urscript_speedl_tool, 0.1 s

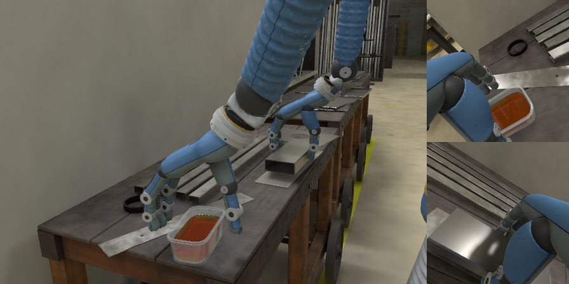R 262 390 1225, -3 100 -3, -88 -1 48, 93, tips 27 17 198, 37 136 200, 7 136 200, -22 136 194. L -47 378 730, 0 100 0, 94 0 -35, 138, tips 27 7 198, 37 -157 200, 7 -156 199, -22 -158 194. Camera 1167, -1 27 96, 100 4 0

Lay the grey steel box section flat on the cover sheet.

speedl(in_tool([0.000, -0.007, 0.045, 0.00, 0.00, 0.00]), a=5) # right
rq_move(124) # right
set_thumb([0.000, 0.000, 0.000]) # right
set_index([0.000, 0.000, 0.000]) # right
set_middle([0.000, 0.000, 0.000]) # right
set_ring([0.000, 0.000, 0.000]) # right
speedl(in_tool([-0.004, 0.001, 0.039, -0.01, -0.02, -0.01]), a=5) # left
rq_move(26) # left
set_thumb([0.000, 0.000, 0.000]) # left
set_index([0.000, 0.000, 0.000]) # left
set_middle([0.000, 0.000, 0.000]) # left
set_ring([0.000, 0.000, 0.000]) # left
